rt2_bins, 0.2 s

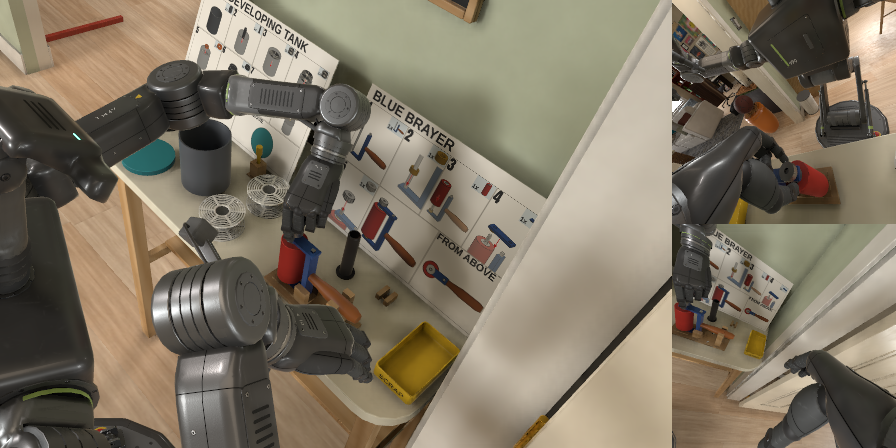R 328 -253 309, 0 0 -100, 100 0 0, 96, tips 15 -12 123, 21 106 124, 4 106 125, -13 107 122, -28 104 102. L 483 72 151, 0 0 -100, 76 65 0, 18, tips 16 -24 124, 17 -69 126, 7 -45 65, -10 -41 57, -22 -41 51. Base. Camera 141 -525 887, 40 57 -72, 89 -44 15

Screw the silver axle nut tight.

0 128 128 128 128 128 128 0 128 128 128 128 128 128 128 128 128 128 128 128 128 128 128 128 128 128 128 128 136 201 128 128 128 128 128 128 128 128 131 128 128 131 128 128 129 128 128 128
